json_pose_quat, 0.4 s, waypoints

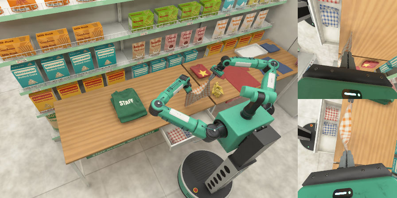R 549 -129 1165, 6 39 -92, 93 31 19, 2. L 537 106 1100, 2 -38 -92, 100 1 2, 2. Base. Camera -305 938 2359, 56 -30 -77, -42 -90 4
{"right": {"position": [0.549, -0.129, 1.165], "rotation": [0.086, -0.558, -0.806, -0.180], "gripper": 0.002}, "left": {"position": [0.537, 0.106, 1.100], "rotation": [0.144, 0.692, 0.695, -0.130], "gripper": 0.002}, "base": [0.000, 0.000, 0.000]}

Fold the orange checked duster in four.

{"right": {"position": [0.535, -0.135, 1.138], "rotation": [0.133, -0.643, -0.731, -0.187], "gripper": 0.000}, "left": {"position": [0.531, 0.124, 1.120], "rotation": [0.065, 0.703, 0.707, -0.036], "gripper": 0.000}}
